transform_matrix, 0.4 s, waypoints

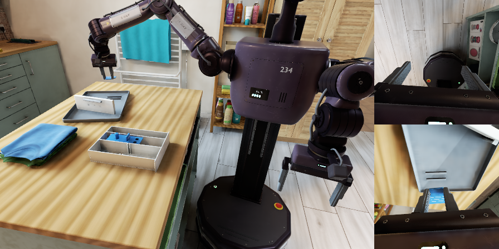R 34 -796 151, -28 -18 -94, 53 -85 0, 29. L 423 132 93, 0 0 -100, 0 -100 0, 110. Base. Camera 889 -11 500, -81 -32 -50, -38 93 3
right matrix: 0.800 0.530 -0.283 0.034 0.500 -0.848 -0.176 -0.796 -0.333 -0.001 -0.943 0.151; gripper: 0.029
left matrix: 1.000 0.000 -0.002 0.423 0.000 -1.000 0.002 0.132 -0.002 -0.002 -1.000 0.093; gripper: 0.110
base: 0.000 0.000 0.000

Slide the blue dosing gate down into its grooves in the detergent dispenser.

right matrix: 0.676 0.728 0.114 0.120 0.714 -0.686 0.141 -0.720 0.181 -0.013 -0.983 0.150; gripper: 0.000
left matrix: 1.000 0.000 -0.001 0.423 0.000 -1.000 0.001 0.133 -0.001 -0.001 -1.000 0.094
